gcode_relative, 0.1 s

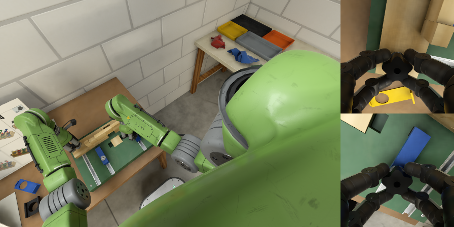R 443 -77 95, 0 -1 -100, 54 -84 1, 17, tips 18 -16 146, 18 16 146, -18 12 145, -18 -13 145. L 570 188 97, -1 -2 -100, -98 -22 1, 14, tips 19 15 147, 18 -15 147, -18 -13 146, -18 13 146. Base. Camera 87 -41 817, 40 -31 -86, -61 -79 0

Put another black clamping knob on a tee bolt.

T1 G91 G1 X-0.1 Y0.6 Z-3.3 A0.0 B0.0 C0.0 S1.4
T2 G91 G1 X-0.7 Y-0.1 Z-3.4 A0.0 B0.0 C0.0 S0.0
